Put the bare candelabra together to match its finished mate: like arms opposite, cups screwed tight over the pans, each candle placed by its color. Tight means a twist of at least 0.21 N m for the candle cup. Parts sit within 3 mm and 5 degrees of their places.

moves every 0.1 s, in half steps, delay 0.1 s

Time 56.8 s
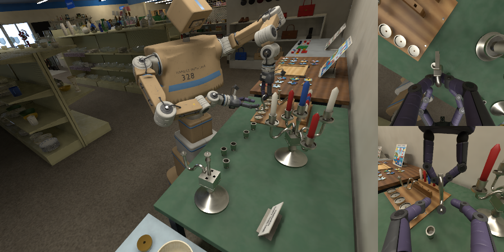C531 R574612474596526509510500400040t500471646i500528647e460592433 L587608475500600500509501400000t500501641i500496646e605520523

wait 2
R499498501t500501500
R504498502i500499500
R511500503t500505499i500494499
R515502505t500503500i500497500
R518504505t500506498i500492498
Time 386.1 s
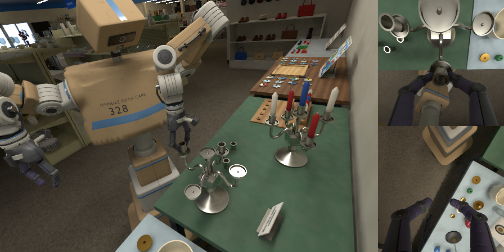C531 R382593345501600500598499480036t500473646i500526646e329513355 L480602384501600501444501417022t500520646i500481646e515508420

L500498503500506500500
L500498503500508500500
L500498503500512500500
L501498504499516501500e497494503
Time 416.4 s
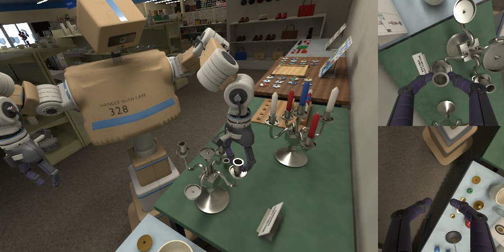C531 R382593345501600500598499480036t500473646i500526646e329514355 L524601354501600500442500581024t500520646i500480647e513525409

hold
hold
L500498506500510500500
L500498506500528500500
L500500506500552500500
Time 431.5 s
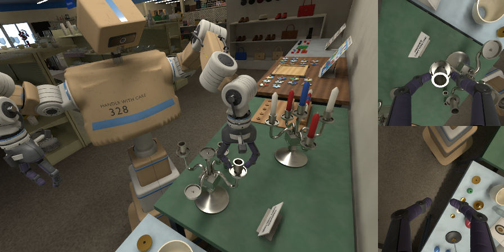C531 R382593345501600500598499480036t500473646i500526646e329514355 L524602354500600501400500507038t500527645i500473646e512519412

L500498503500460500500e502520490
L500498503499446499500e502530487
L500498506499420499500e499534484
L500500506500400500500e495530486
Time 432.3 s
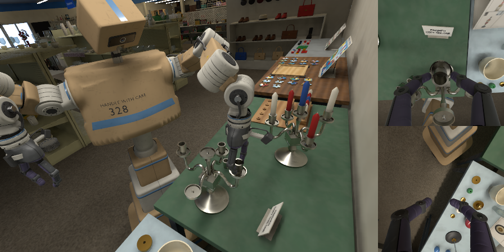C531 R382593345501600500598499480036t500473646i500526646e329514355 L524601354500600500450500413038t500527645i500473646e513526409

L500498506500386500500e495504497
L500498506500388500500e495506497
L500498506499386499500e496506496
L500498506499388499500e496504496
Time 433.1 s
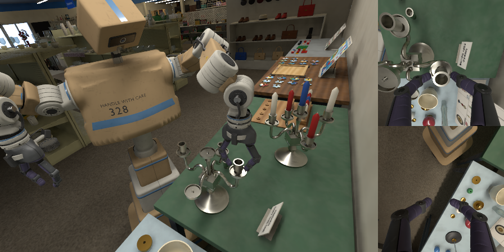C531 R382593345501600500598499480036t500473646i500526646e329514355 L524601354501600500589500455038t500527645i500473646e513526409

L500498506499384501500e497506497
L500498506500386500500e496506496
L500498506500388500500e495506494
L501498504500388500500e497502497
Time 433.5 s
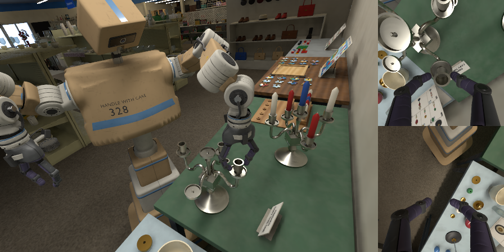C531 R382593345501600500598499480036t500473646i500526646e329514355 L524601354500600500590500544038t500527645i500473646e513526409

L503498506499386499500e499502499
L501498507499384499500e497504497
L500500506500388500500e497506497
L500498506499386501500e495506497
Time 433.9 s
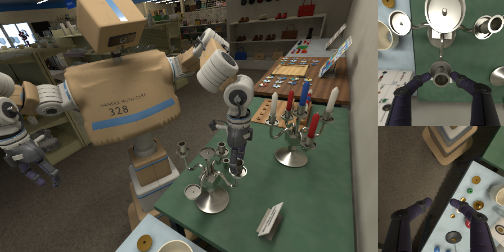C531 R382593345501600500598499480036t500473646i500526646e329514355 L524601354501600500539499592038t500527645i500473646e513526409

L500498506499384501500e495506497
L500498506500388500500e496506496
L501496504499408499500e495504494
L501498504499432499500e495510494
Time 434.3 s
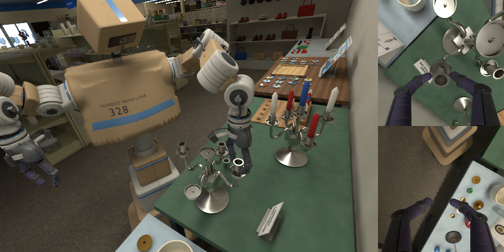C531 R382593345501600500598499480036t500473646i500526646e329514355 L524601354501600501462500592038t500527645i500473646e513526409

L500500506500464500500e496512496
hold
hold
hold
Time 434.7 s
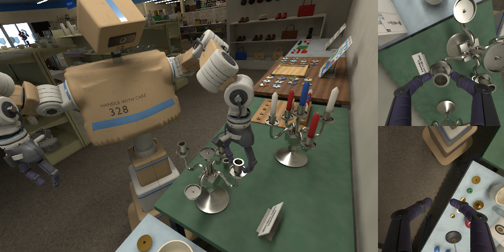C531 R382593345501600500598499480036t500473646i500526646e329514355 L524601354501600501442500581038t500527645i500473646e512527408

L503500506
L504502507t500497500i500505499
Lt500501500i500500501
Lt500497500i500505499
Lt500501500i500500501
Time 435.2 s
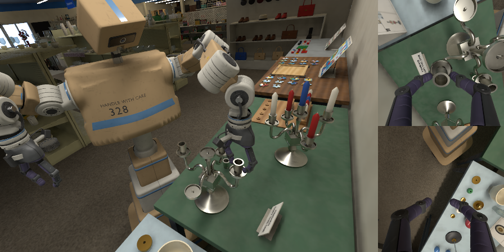C531 R382593345501600500598499480036t500473646i500526646e329514355 L525602354501600501442500582034t500526645i500475646e513527408

Lt500496500i500506499
Lt500496501i500504501
Li500504500
Lt500496500i500499500
Lt500498499i500503499
Lt500495498i500509497
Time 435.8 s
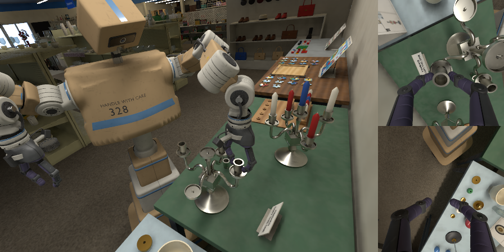C531 R382593345501600500598499480036t500473646i500526646e329514355 L524602354501600501442500582028t500522646i500478647e513527408

Lt500492497i500514495
Li500514496
hold
Lt500492497
hold
Lt500491497
L500498506499502501500i500514495
L500500506499518501500
L501500507500538500500
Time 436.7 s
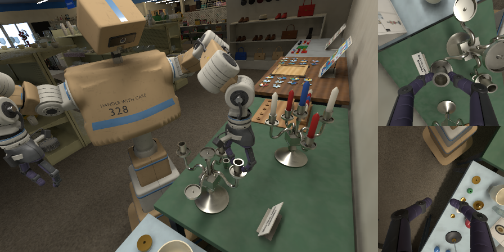C531 R382593345501600500598499480036t500473646i500526646e329514355 L524602354501600500443500582025t500521645i500480646e513527408

L500500506500562500500
L500500506500580500500t500493498i500511497
L500500506500592500500t500494498i500510497
L500500506500592500500t500493498i500512497
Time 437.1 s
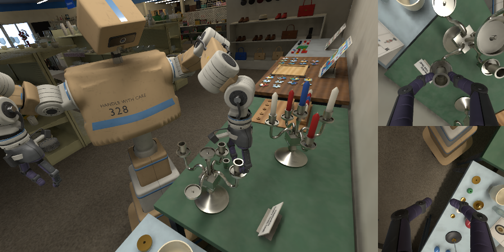C531 R382593345501600500598499480036t500473646i500526646e329514355 L525602354501600500480500598025t500521645i500480646e514525410

L500498506500590500500t500492498i500513496
L500498506500590500500t500491497i500514495
L500500506500592500500
L500500506501592501500
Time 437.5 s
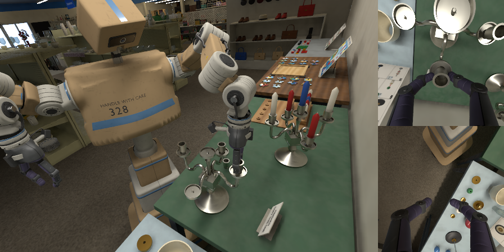C531 R382593345501600500598499480036t500473646i500526646e329514355 L525602354501600500545500589024t500521646i500480646e514521411

L501498504501592501500
L501498504500590500500
L501500504500592500500
L501500504500592500500
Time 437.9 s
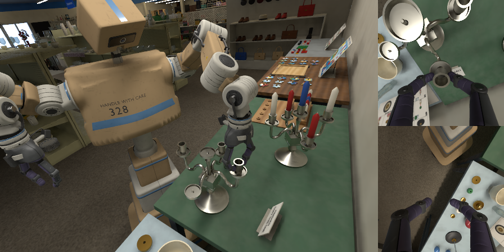C531 R382593345501600500598499480036t500473646i500526646e329514355 L525602354500600500590500543024t500521645i500480646e513519412

L501498504500592500500
L501498504500594500500
L501500504500592500500
L501500504500590500500
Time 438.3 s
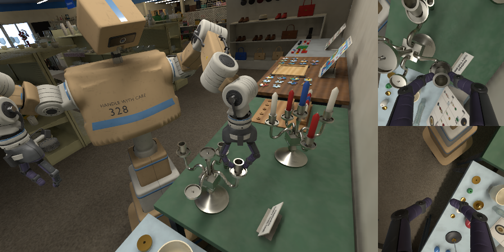C531 R382593345501600500598499480036t500473646i500526646e329514355 L525602354500600500598500478024t500521645i500480646e513519412

L501500504500592500500
L501500504500588500500
L501500504500574500500
L501498504500556500500
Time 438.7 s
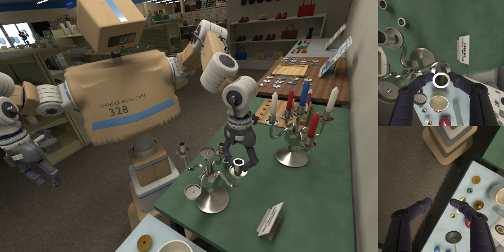C531 R382593345501600500598499480036t500473646i500526646e329514355 L525602354500600500565500424024t500521645i500480646e513519412

L500498506500530500500
hold
Lt500494498i500509498
L500500503t500493498i500510497
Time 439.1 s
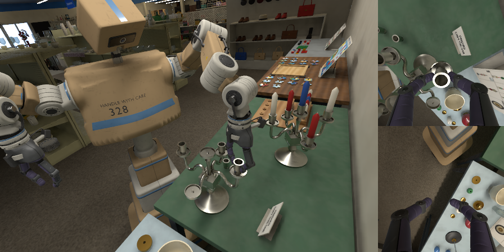C531 R382593345501600500598499480036t500473646i500526646e329514355 L525602354500600501543500410024t500521645i500480646e513519412

Lt500492498i500511497
Lt500491497i500513496
L501498504500502500500t500488496i500517494
L501498504500514500500t500480492i500528487
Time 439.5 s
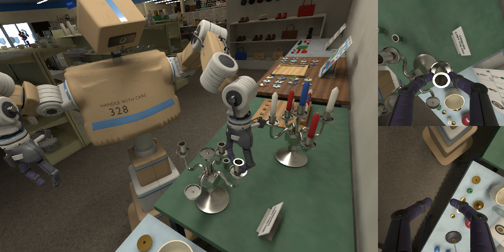C531 R382593345501600500598499480036t500473646i500526646e329514355 L525602354500600501543500410024t500521646i500480646e513519412

L501500504500526500500t500478491i500530486
L501500504499534501500t500485494i500522491
L501498504499536501500t500490497i500516495
L501498504500534500500t500487495i500519493
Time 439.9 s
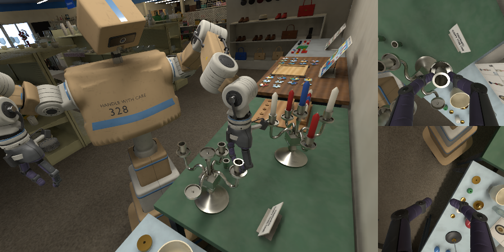C531 R382593345501600500598499480036t500473646i500526646e329514355 L525602354500600500528500404023t500520645i500481646e513519412

L500498506500534500500t500488496i500518494
L500500506500536500500t500489496i500516494
L501500504500536500500
L500500503500534500500t500487495i500519492
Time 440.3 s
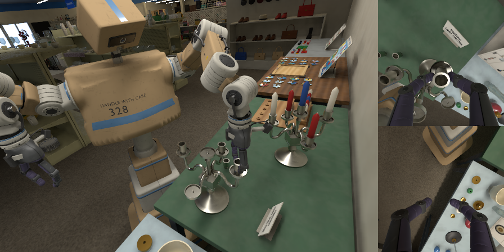C531 R382593345501600500598499480036t500473646i500526646e329514355 L525602354500600500503500400024t500521646i500481646e513519412

L500500503500534500500t500484494i500523491
L500500506500536500500t500481492i500527488
L500498506500534500500t500479491i500530486
L501498504500528500500t500477489i500533483
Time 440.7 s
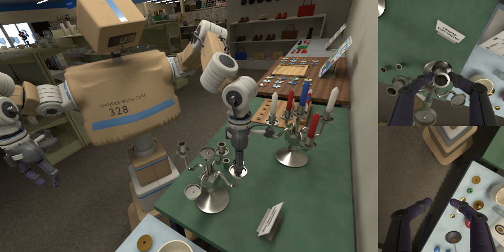C531 R382593345501600500598499480036t500473646i500526646e329514355 L525602354500600500478501402023t500521645i500481646e513519412

L501498504500522500500t500476489i500534482
L500498506500518500500
L500498506500516500500
L501498504500516500500
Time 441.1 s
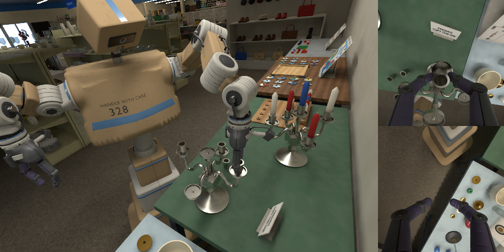C531 R382593345501600500598499480036t500473646i500526646e329514355 L525602354500600501462501407022t500520645i500481646e513519412

L501498504500516500500
L500498506500518500500
L500498506500518500500
L501498504500516500500
